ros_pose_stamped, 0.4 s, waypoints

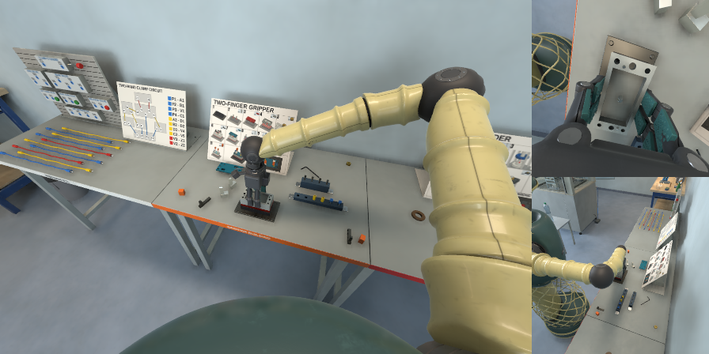R 649 -29 74, 0 -1 -100, 92 -39 0, 58. Base. Head -6 45. Camera 131 -9 705, 70 -7 -71, -11 -99 0
pose: {position: {x: 0.6491, y: -0.0287, z: 0.0735}, orientation: {x: 0.834, y: 0.552, z: -0.002, w: 0.003}}
gripper: {position: 0.0577}
base: {forward: 0.0000, left: 0.0000, turn_left: 0.000}
head: {pan: -0.106, tilt: 0.790}

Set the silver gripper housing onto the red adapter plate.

pose: {position: {x: 0.6487, y: -0.0286, z: 0.0740}, orientation: {x: 0.834, y: 0.552, z: -0.002, w: 0.003}}
gripper: {position: 0.0684}
base: {forward: 0.0001, left: 0.0000, turn_left: 0.000}
